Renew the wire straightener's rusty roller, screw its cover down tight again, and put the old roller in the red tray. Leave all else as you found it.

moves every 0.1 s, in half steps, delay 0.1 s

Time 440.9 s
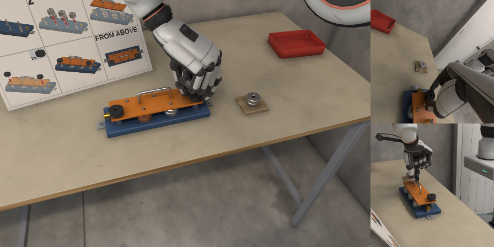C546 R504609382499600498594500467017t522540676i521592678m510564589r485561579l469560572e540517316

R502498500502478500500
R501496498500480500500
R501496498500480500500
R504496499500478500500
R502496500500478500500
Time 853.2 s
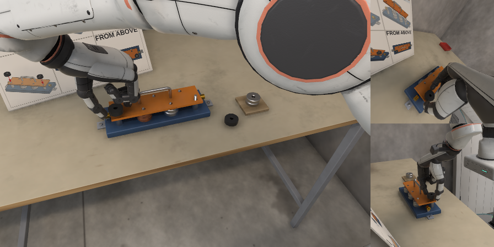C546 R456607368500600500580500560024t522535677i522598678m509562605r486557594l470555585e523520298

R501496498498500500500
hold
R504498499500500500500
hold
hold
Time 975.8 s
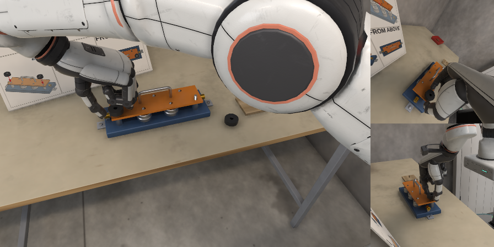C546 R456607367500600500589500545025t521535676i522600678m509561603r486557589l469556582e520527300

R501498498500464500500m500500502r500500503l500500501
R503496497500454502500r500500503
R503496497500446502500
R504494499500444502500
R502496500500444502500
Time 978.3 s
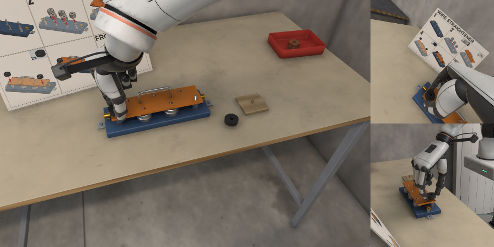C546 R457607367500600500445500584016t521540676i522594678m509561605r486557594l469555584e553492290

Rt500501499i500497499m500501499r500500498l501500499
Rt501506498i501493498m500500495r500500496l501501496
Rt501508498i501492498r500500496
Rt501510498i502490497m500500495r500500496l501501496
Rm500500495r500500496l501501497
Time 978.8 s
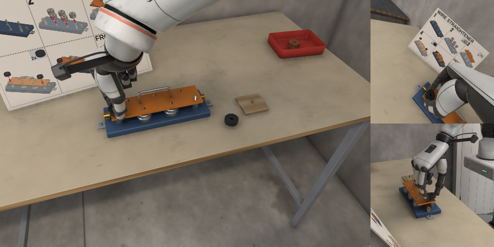C546 R457607367500600500445500584015t522541676i522593678m509562601r486557590l470556580e553492290

Ri501490498r500500496l501501497
Rm500500496r500501496l500501497
Rm500500496r500501496l500501497
hold
R502498500500504500500m500500496r499501496l500501497
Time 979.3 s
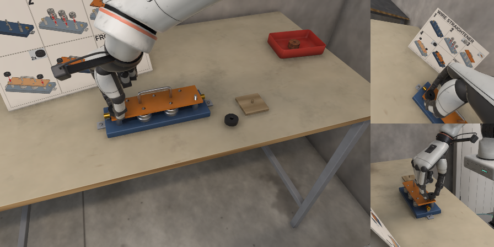C546 R457607367500600500445500584015t522541676i522593678m509562594r486558584l470558575e553492290

R502498500500508500500
R502498500500516500500m500501497r499502498l500501498
R502498500500524500500
R502498500500528500500m500502499r500502499
R504498499500532500500
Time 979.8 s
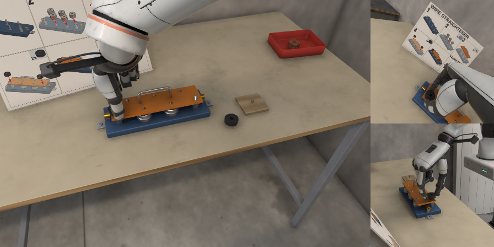C546 R457607367500600499458500591015t521541676i522592678m509563589r486560580l469559573e551493290

R504498499502534500500
R502498500502534500500
R502498500500534498500
R502498500500534498500
R502498500500534498500
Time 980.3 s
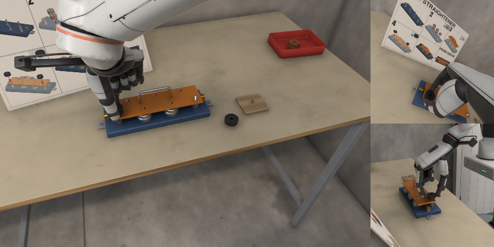C546 R456607367499600499489501599016t521541676i522592678m509564589r486560580l469559572e546495289

R502498500500534500500
R502498500502534500500
R502498500501534498500
R502498500500534498500
R502498500500534500500
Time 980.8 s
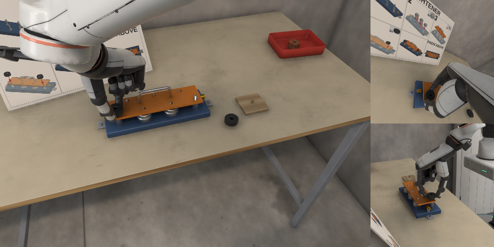C546 R456607367499600500521500598016t521541676i522592678m509564589r486560580l469559572e539500290

R502498500500534500500
R502498500500534498500
R502500500500534498500
R502500500500534500500
R504498499500532500500
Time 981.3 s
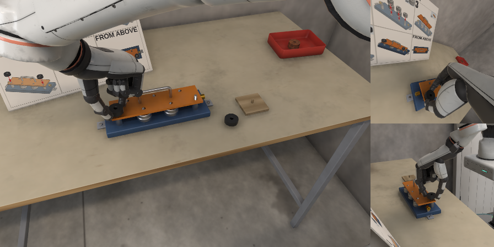C546 R456607367499600500552500586016t521541676i522592678m509564589r486560580l469559572e532507293

R503498497500534498500
R501498498498534499500
R502498500498532500500
R504498499500532500500
R504498499500534500500
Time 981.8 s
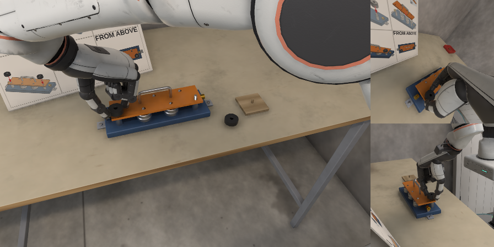C546 R456607367499600500576500565016t521541676i522592678m509564589r486560580l469559572e525516296

R502498500500530500500
R501498498498526499500
R501498498498518499500
R501498498500510500500
hold
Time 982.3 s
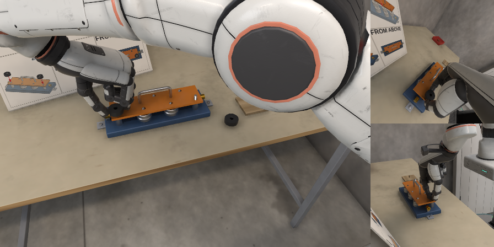C546 R456607368500600500589500546016t521541676i522592678m509564589r486560580l469559572e520527300

R503498497500502500500
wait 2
Rt501507498i501493498
Rt500502499i500498499
Rt500499500i500501500
Rt500499500i500501500
R502496500t500498500i500502500
Rt500497500i500502500
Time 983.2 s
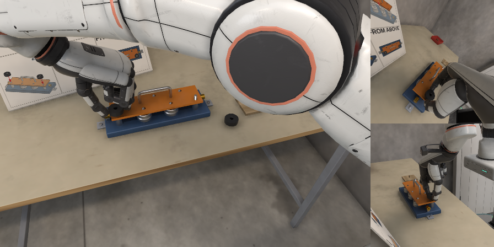C546 R456607367500600500590500544018t522540676i522594678m509564589r486560580l469559572e520528300

Rt500495500i500505500m500499502r500499502l500499502
Ri500503500m500499508r500498506l500500504
Rm500497511r500498505l501497507
Rm500498510r500498509l500499504
Rm499500507l501498506
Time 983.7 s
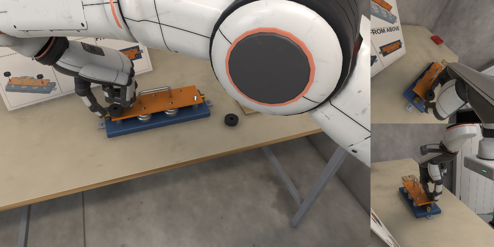C546 R456607367500600500590500544024t522535676i522599678m509562597r486558585l469558577e520528301

R504498499500494500500m499500503r500500506l501498504
R503498497500486500500m500501503r500500503l501498504
R503496497500474502500r500500502l500500502
R502496500500462502500m500501502l500500502
R502496500500454500500
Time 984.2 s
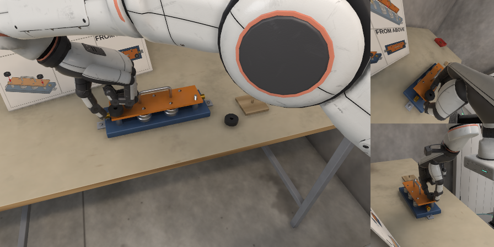C546 R456607367500600500585500553024t522535676i522599678m509562604r486557593l470555583e522523299

R503496497500448500500
R503496497500444502500
R504494499502444501500
R502496500502444501500
R502496500500444502500
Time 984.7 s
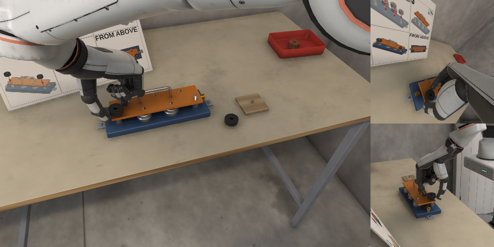C546 R456607367500600499554501584025t522535676i522599678m509562605r486557594l469555585e531508293

R504496499500446502500
R504496499500446502500
R503496497500444502500
R504496499500444502500
R504496501500444502500
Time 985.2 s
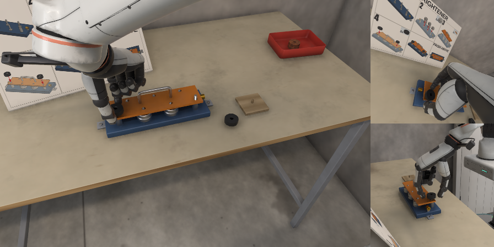C546 R456607367501600500499500600025t522535676i522599678m509562605r486557594l469555585e543497289

R504496501501446504500
R504496501499452504500
R504496501499458502500
R502496501500470502500
R502496501500482502500
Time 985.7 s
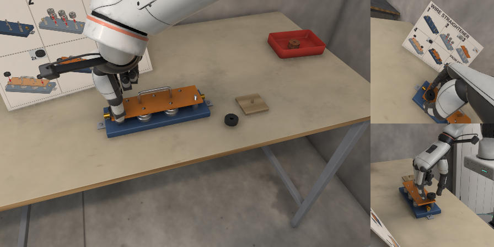C546 R457607366501600500452501588025t522535676i522599678m509562605r486557594l469555585e551493290

R502496500
hold
hold
Rt500501501i500497500
Rt500507501i500491500
Rt500511500i500488500
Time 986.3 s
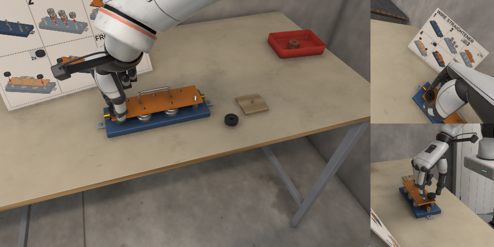C546 R457607367500600500446500584025t522535676i522599678m509562605r486557594l469555585e553492290

Rt500509500i500492500
Rt500502498i500496498m500500499r500500499l501500499
Rt500506498i501493497m500500496r500500496l501501497
Rt500509497i501491497m500500495l501501496
Rm500500495r500500496l501501496
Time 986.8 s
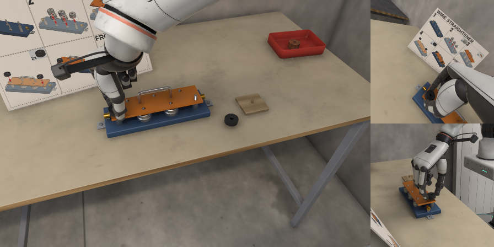C546 R457607367500600500446500584016t522540676i522593678m509562604r486557592l470556583e553492290

Rt500510498i501490498m500500496r500500496l501501496
Rm500500496r500500496
Rm500500496r500501496l500501497
Rm500500496r500501496l500501497
R502496500500502500500m500500496r499501496l500501497
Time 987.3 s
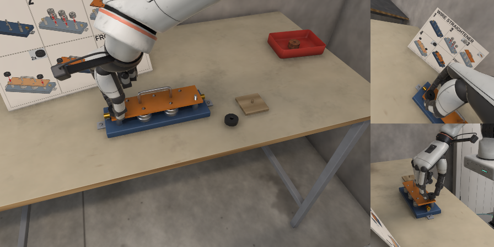C546 R457607367500600500446500584015t522541677i522592678m509562596r486557586l470557577e553492290

R502496500500508500500m500500496r499501496l500501497
R502498500500516500500m500500496l500501497
R502496501500522500500
R504496499500528500500t501509498m500501498r500502499l500501499
R504496499500532500500
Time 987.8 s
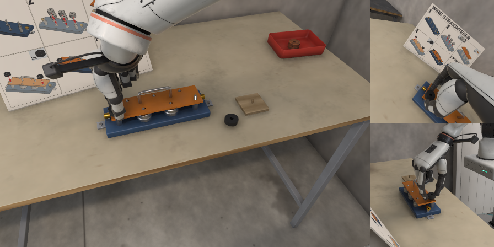C546 R457607367500600499455500589015t521541677i522592678m509563590r486558581l469559573e551493290

R504496499502534500500
R502496500502534500500r499502499
R502498500500534498500
R504496499500534498500
R504498499500534500500
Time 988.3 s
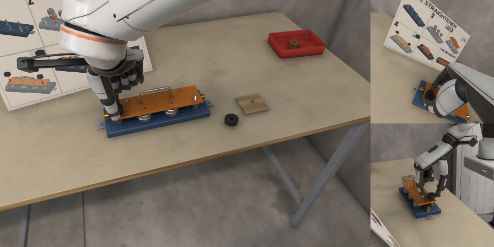C546 R456607367499600500486500599016t521540677i522592678m509564589r485561579l469560572e546495289

R504498499502534500500
R503496497500534498500
R503496497500534498500
R504498499500534498500
R502496500500534498500
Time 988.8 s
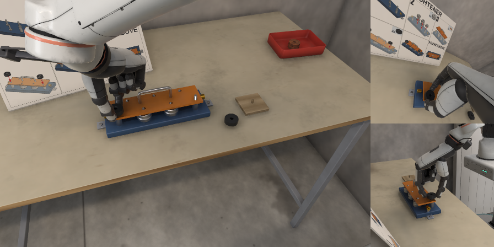C546 R456607367499600500518500598016t521540677i522592678m509564589r485561579l469560572e540500290

R501498498500534498500
R501498498500534500500
R503498497500534500500
R503498497500534498500
R501498498500534498500
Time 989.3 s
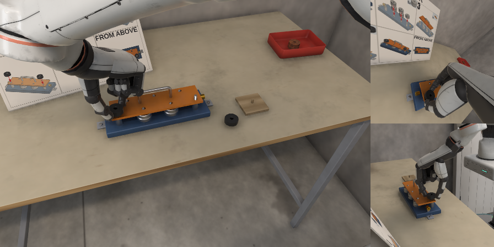C546 R456607367499600500549500587016t521541677i522592678m509564589r485561579l469560572e532507292

R502498500500532500500
R504498499498534500500
R504498499498534499500
R504498499500534498500
R504498499500532500500
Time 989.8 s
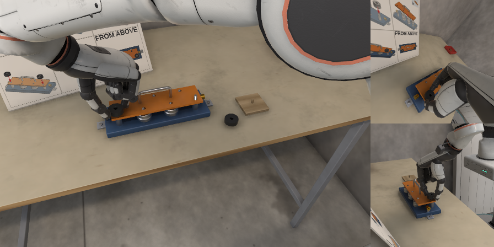C546 R456607367499600500575500567016t521541677i522592678m509564589r485561579l469560572e525517296

R504498499500530500500
R502498500500526500500
R502498500498518500500
R504496499498510500500
hold
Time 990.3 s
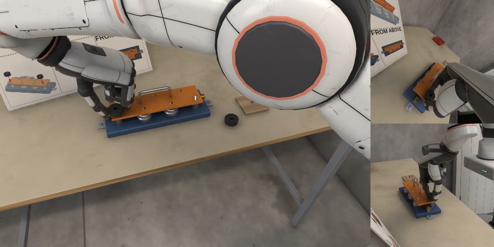C546 R456607368499600501589500546016t521541677i522592678m509564589r485561579l469560572e520526300

hold
Rt502507498i501493498
Rt500503499i500498499
Rt500499500i500501500
Rt500499500i500502500
Rt500498500i500502500
R501498498t500498500i500502500
Rt500495500i500505500m500499502r500499502l500499502
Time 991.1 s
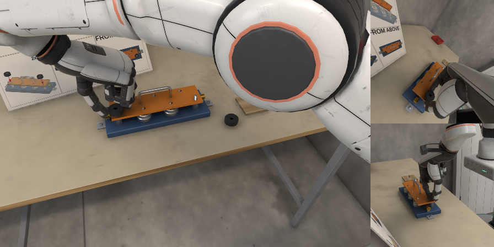C546 R456607368499600500590501544020t521538677i522594678m509564589r485561579l469560572e520527301

Rt500496500m500499508r500500505l500500504
Rt500498500m500499508r500499506l500498505
Rm499500509r501495506l502497508
Rm500500503r501496506l501497506
R504498499500496500500m500500503r500501505l501500503
